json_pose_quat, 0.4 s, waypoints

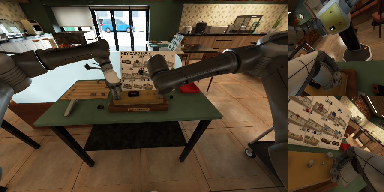R 591 -133 96, 0 0 -100, 77 -63 0, 17, tips 16 33 134, 26 66 135, 7 65 135, -11 47 60. L 594 141 95, 0 0 -100, 80 60 0, 16, tips 16 -34 134, 26 -66 135, 7 -68 135, -11 -46 60. Base. Camera 142 -5 443, 79 -4 -62, -6 -100 0
{"right": {"position": [0.591, -0.133, 0.096], "rotation": [0.001, 0.904, 0.427, 0.002], "gripper": 0.017, "thumb": [0.016, 0.033, 0.134], "index": [0.026, 0.066, 0.135], "middle": [0.007, 0.065, 0.135], "ring": [-0.011, 0.047, 0.060]}, "left": {"position": [0.594, 0.141, 0.095], "rotation": [0.002, -0.447, -0.895, 0.000], "gripper": 0.016, "thumb": [0.016, -0.034, 0.134], "index": [0.026, -0.066, 0.135], "middle": [0.007, -0.068, 0.135], "ring": [-0.011, -0.046, 0.060]}, "base": [0.000, 0.000, 0.000]}

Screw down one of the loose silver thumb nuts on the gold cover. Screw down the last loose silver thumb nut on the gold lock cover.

{"right": {"position": [0.592, -0.133, 0.097], "rotation": [0.001, 0.895, 0.446, 0.001], "gripper": 0.018, "thumb": [0.016, 0.031, 0.134], "index": [0.026, 0.067, 0.135], "middle": [0.007, 0.066, 0.135], "ring": [-0.011, 0.046, 0.060]}, "left": {"position": [0.595, 0.141, 0.096], "rotation": [0.002, -0.428, -0.904, 0.002], "gripper": 0.018, "thumb": [0.016, -0.033, 0.134], "index": [0.026, -0.067, 0.135], "middle": [0.007, -0.069, 0.135], "ring": [-0.011, -0.045, 0.061]}}
